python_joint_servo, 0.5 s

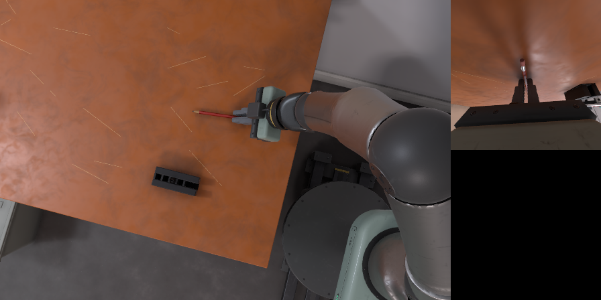R joints 33 35 -10 132 -65 -38 -157, 452 -231 17, 64 7 -77, -12 99 0, 6. Torso joints 451. Camera 428 -53 957, 4 -10 -99, -97 -26 -1
arm.servo_j([0.583, 0.618, -0.179, 2.306, -1.140, -0.660, -2.749])
arm.gripper.move(0.006)
torso.move(0.451)

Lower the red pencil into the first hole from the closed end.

arm.servo_j([0.619, 0.511, -0.077, 2.289, -1.429, -0.596, -2.067])
arm.gripper.move(0.000)
